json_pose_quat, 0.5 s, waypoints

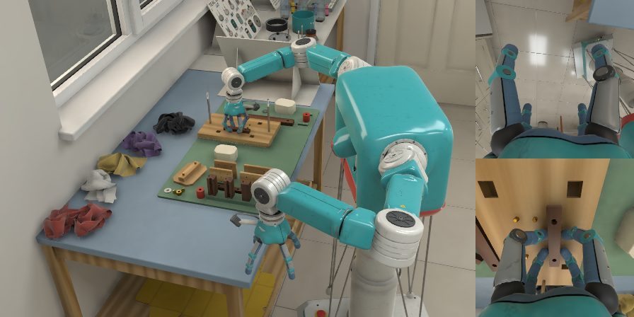R 446 -494 48, 0 0 -100, 92 38 0, 32, tips 0 -23 122, 23 0 122, 0 22 122, -24 0 122. L 384 397 221, 0 0 -100, 51 -86 0, 126, tips 0 73 123, 73 0 123, 0 -73 123, -73 0 123. Base. Camera 460 1419 1224, -1 -82 -57, -100 5 -6
{"right": {"position": [0.446, -0.494, 0.048], "rotation": [0.002, 0.557, 0.831, 0.001], "gripper": 0.032, "thumb": [0.000, -0.023, 0.122], "index": [0.023, 0.000, 0.122], "middle": [0.000, 0.022, 0.122], "ring": [-0.024, 0.000, 0.122]}, "left": {"position": [0.384, 0.397, 0.221], "rotation": [0.001, 0.965, 0.262, -0.001], "gripper": 0.126, "thumb": [0.000, 0.073, 0.123], "index": [0.073, 0.000, 0.123], "middle": [0.000, -0.073, 0.123], "ring": [-0.073, 0.000, 0.123]}, "base": [0.000, 0.000, 0.000]}

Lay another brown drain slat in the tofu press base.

{"right": {"position": [0.440, -0.511, 0.090], "rotation": [0.003, 0.550, 0.835, 0.001], "gripper": 0.035, "thumb": [0.000, -0.024, 0.123], "index": [0.025, 0.000, 0.123], "middle": [0.000, 0.024, 0.123]}, "base": [0.000, 0.000, -0.001]}
